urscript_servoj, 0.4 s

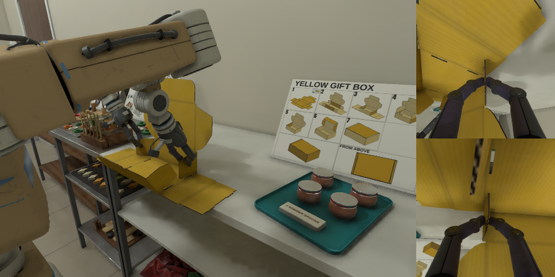R joints 105 8 -107 97 -71 -18 86, 488 -97 856, 47 3 -88, -5 100 0, 0, tips 0 -6 145, 0 6 145. L joints 105 34 -115 92 -42 10 9, 503 160 854, 24 -42 -87, 81 58 -6, 0, tips 0 6 145, 0 -7 145. Torso joints 422. Base. Camera 4 -608 1178, 71 62 -33, 65 -76 -3
servoj([1.8265, 0.1430, -1.8756, 1.6928, -1.2321, -0.3225, 1.4965]) # right
rq_move(255) # right
set_thumb([0.000, -0.006, 0.145]) # right
set_index([0.000, 0.006, 0.145]) # right
servoj([1.8369, 0.5910, -2.0089, 1.6107, -0.7325, 0.1696, 0.1565]) # left
rq_move(255) # left
set_thumb([0.000, 0.006, 0.145]) # left
set_index([0.000, -0.007, 0.145]) # left
set_torso([0.422])
set_base([0.000, 0.000, 0.0000])

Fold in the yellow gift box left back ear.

servoj([1.8237, 0.1401, -1.8771, 1.6853, -1.2301, -0.3175, 1.4904]) # right
set_thumb([0.000, 0.020, 0.128]) # right
set_index([0.000, -0.032, 0.115]) # right
servoj([1.8531, 0.5450, -1.9705, 1.7897, -0.8419, -0.1090, 0.6073]) # left
set_thumb([0.000, -0.021, 0.127]) # left
set_index([0.000, 0.033, 0.116]) # left
set_base([0.000, 0.000, 0.0003])
